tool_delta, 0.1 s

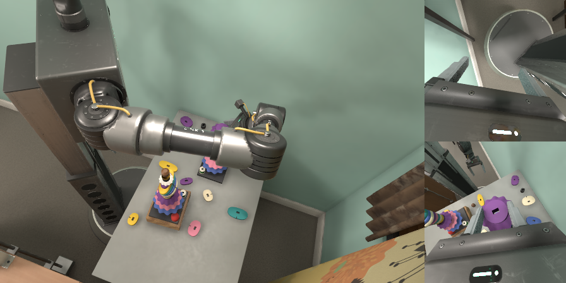R 127 879 622, -58 72 38, 56 0 83, 51. L -362 1296 775, 35 93 -11, -68 16 -72, 110. Base. Camera 1967, 8 84 53, 100 -9 0

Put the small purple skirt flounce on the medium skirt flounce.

R496500504500500500496 L500500500 B500500500
